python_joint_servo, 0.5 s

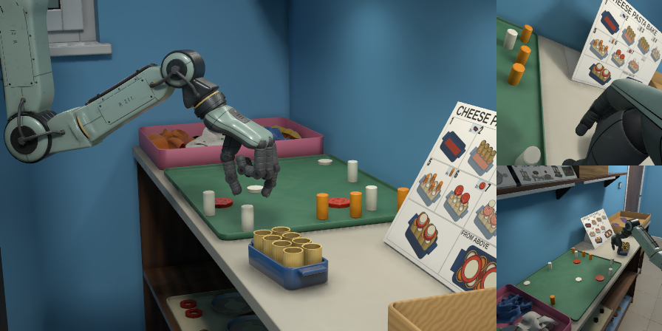R joints 55 -5 125 -4 -82 5, 337 -363 108, 0 -1 -100, 47 -88 1, 22, tips 19 27 148, 20 86 150, 8 52 89, -13 49 79. Torso joints 755. Base. Camera -686 -1455 501, 66 71 -23, 73 -68 -2
arm.servo_j([0.965, -0.085, 2.173, -0.072, -1.438, 0.095])
arm.gripper.move(0.022)
arm.move_thumb(0.019, 0.027, 0.148)
arm.move_index(0.020, 0.086, 0.150)
arm.move_middle(0.008, 0.052, 0.089)
arm.move_ring(-0.013, 0.049, 0.079)
torso.move(0.755)
base.move(0.000, 0.000, 0.000)

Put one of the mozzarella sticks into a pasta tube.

arm.servo_j([0.845, -0.133, 2.186, -0.137, -1.417, 0.205])
arm.move_index(0.020, 0.085, 0.150)
arm.move_ring(-0.013, 0.049, 0.080)
